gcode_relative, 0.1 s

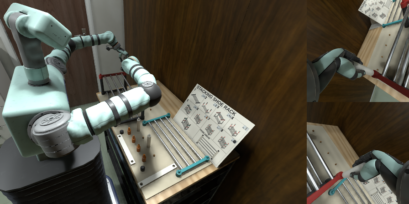R 499 125 267, 3 1 -100, 97 26 3, 14, tips 13 24 104, 20 49 106, 5 51 106. L 521 516 264, 2 -2 -100, -87 49 -3, 14, tips 12 -25 104, 20 -51 105, 6 -52 105. Base. Camera 125 -619 783, 42 69 -60, 88 -47 7

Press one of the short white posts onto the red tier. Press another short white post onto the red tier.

T1 G91 G1 X0.7 Y1.7 Z-1.4 A-0.1 B-0.4 C-0.1 S0.1
T2 G91 G1 X-0.2 Y-0.4 Z-0.6 A0.3 B-0.4 C-0.3 S0.1
